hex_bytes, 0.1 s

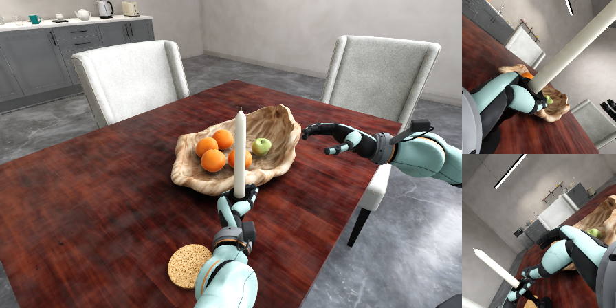R 175 251 413, -93 0 -38, -38 -4 92, 55, tips 13 5 105, 18 73 105, 3 73 105. L 45 342 372, 69 -4 72, 72 -4 -69, 0, tips 11 -34 104, 15 -41 105, 3 -40 104. Camera 496, 0 56 83, 100 0 0

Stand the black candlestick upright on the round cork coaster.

80F8017D48008008005048008008008008008008008008008127A17148297F980DFF7800800800800800800800800800
